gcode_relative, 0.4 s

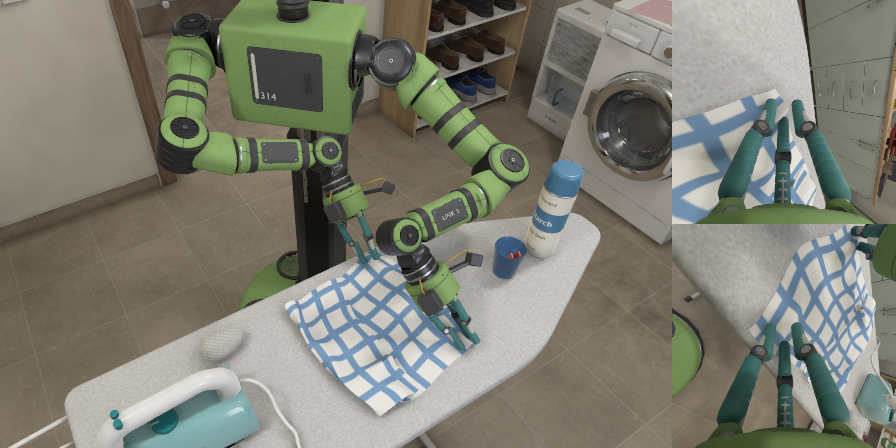R 327 227 900, 45 55 -71, 44 55 71, 22. L 486 436 900, 29 65 -70, 28 65 71, 21. Camera 1092 338 1757, -69 -17 -71, -23 97 0

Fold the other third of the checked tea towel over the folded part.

T1 G91 G1 X-1.2 Y-1.8 Z-3.0 A0.1 B0.1 C0.4 S0.5
T2 G91 G1 X-2.2 Y-3.5 Z-4.1 A0.1 B-0.2 C0.0 S0.0
